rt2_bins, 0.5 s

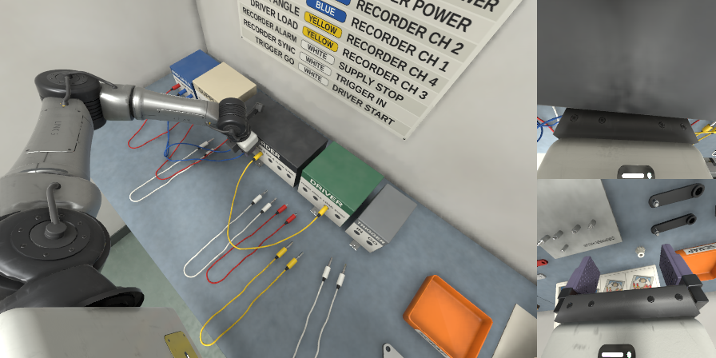R 356 -446 957, 0 0 -100, 0 100 0, 94. L 438 436 880, 20 2 -98, 9 -100 0, 12. Base. Head 50 62. Camera 201 49 1511, 30 36 -88, 77 -64 0

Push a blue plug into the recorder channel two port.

0 128 128 128 128 128 128 0 127 128 128 128 128 128 180 128 128 128 128 128
